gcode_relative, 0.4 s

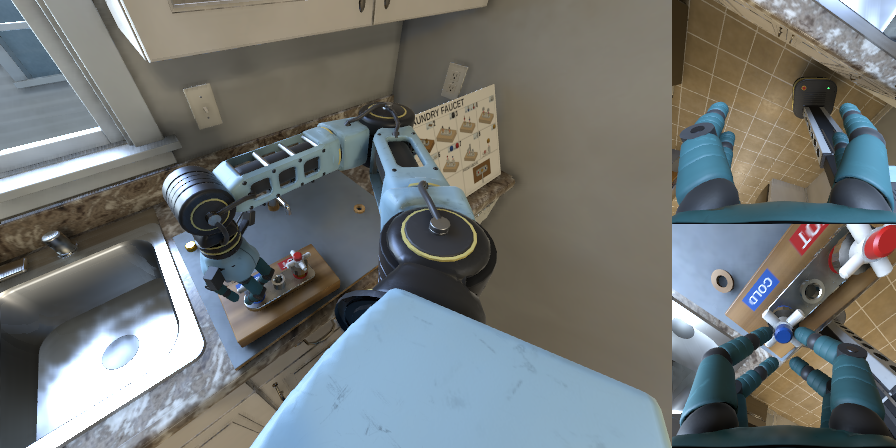R 346 -208 128, 0 0 -100, -96 -28 0, 22, tips 19 -19 130, 19 19 130, -19 14 128, -19 -14 128. L 350 321 329, 0 0 -100, 0 -100 0, 112, tips 19 66 131, 19 -66 131, -19 -66 131, -19 66 131. Base. Head -63 47. Camera 89 -71 563, 31 -61 -73, -89 -45 0

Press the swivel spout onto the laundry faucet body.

T1 G91 G1 X14.5 Y-24.7 Z27.9 A0.0 B0.0 C-10.9 S37.5
T1 M100 (thumb) 0.3 -6.4 0.7
T1 M100 (index) 0.0 6.9 0.6
T1 M100 (middle) 0.0 8.3 1.0
T1 M100 (ring) 0.0 -7.7 1.0
